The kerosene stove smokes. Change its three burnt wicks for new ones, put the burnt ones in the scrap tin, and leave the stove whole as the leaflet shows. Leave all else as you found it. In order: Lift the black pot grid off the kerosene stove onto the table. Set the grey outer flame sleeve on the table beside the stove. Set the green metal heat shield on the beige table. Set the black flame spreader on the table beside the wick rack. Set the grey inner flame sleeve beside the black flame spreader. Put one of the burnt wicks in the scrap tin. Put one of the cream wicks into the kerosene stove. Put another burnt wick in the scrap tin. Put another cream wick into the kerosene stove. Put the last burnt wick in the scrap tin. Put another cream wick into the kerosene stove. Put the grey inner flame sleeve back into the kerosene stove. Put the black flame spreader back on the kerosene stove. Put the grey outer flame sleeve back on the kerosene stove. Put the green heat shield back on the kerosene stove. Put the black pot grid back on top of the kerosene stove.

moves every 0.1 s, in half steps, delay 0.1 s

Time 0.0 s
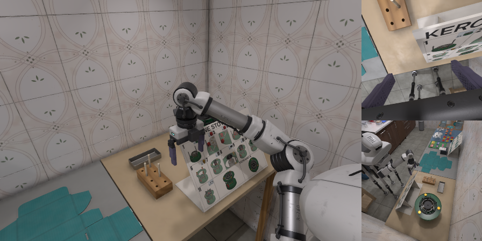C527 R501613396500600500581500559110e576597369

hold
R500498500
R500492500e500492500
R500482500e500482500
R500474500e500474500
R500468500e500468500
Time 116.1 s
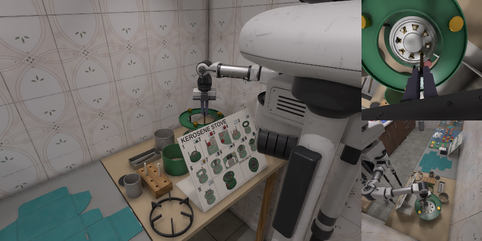C527 R526614487500600500599500485008e603560440

hold
R498478499
R500450497
R500422497
R498406499
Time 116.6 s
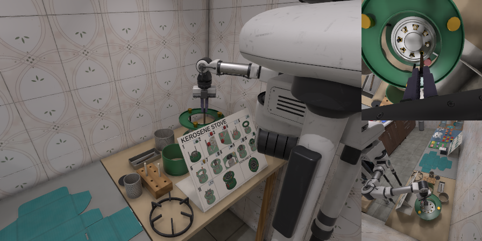C527 R525609487500600500599500485008e602557440

R485408496501504498500
R471424492503510500500
R446454484505520497500
R424482476509528495500
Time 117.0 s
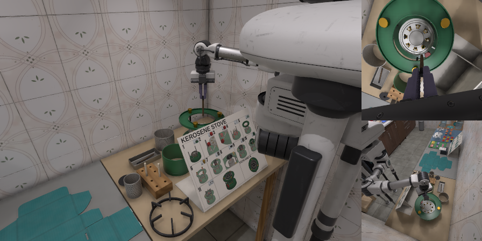C527 R522590486500600501598500481008e598547439

R408498474509532495500
R403502477509532495500
R404504478509532495500
R407506478512534495500
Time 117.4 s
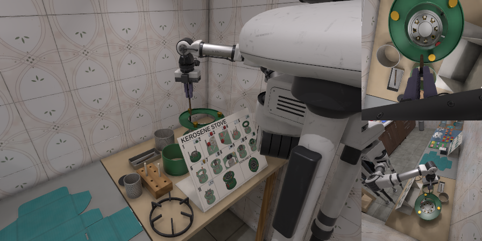C527 R504588481506600507592498460008e584542443

R410508478512534495500
R410514478511532496500
R411526476514528493500
R413538473516524490500
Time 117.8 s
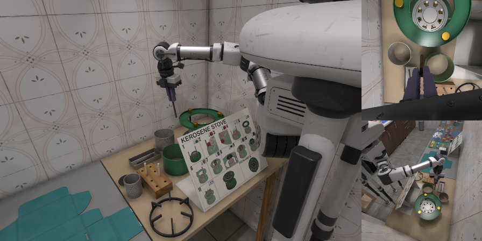C527 R484590476512598513578498438008e564539445

R419552470519518487500
R426564468521512484500
R431570467522510482500
R437570466521508484500
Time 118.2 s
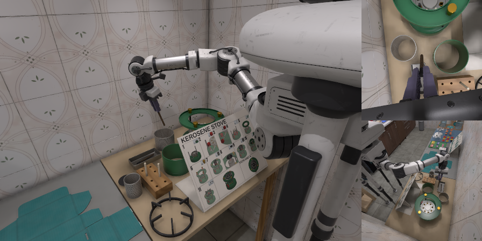C527 R466601470525594523568500427008e541541444

R440570469521508484500
R443572469521508484500
R446574471521508484500
R454576478521508484500
